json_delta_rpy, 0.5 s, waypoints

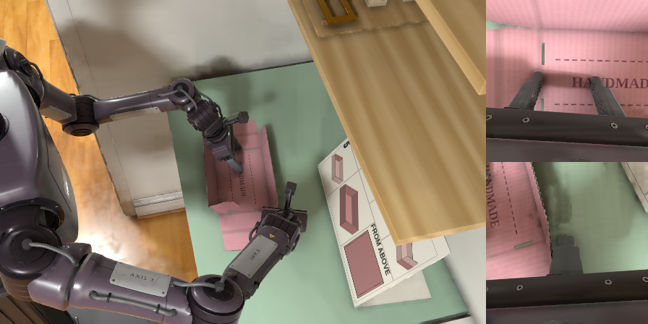R 614 -76 26, 30 58 -75, 89 -46 0, 0. L 568 141 17, 41 -13 -90, -31 -95 0, 64. Base. Camera 260 -675 1215, 21 54 -81, 93 -36 1

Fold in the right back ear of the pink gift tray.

{"right": {"position": {"x": -54.4, "y": 53.2, "z": 9.4}, "rotation": {"roll": -2.8, "pitch": 1.4, "yaw": 0.3}}, "left": {"position": {"x": -1.9, "y": 0.2, "z": -9.6}, "rotation": {"roll": 0.2, "pitch": 0.7, "yaw": -0.3}}}
